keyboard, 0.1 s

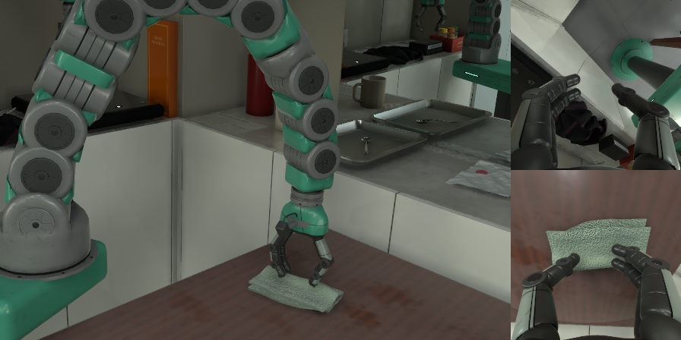R 111 581 1066, -2 100 1, -83 -2 56, 46, tips 0 -32 145, 12 30 146, -12 31 146. L -408 323 1508, 0 100 -1, 0 -1 -100, 45, tips 0 32 145, 12 -30 147, -12 -30 146. Camera 1387, 2 33 94, 100 -5 0

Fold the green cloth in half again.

R> f7 s1
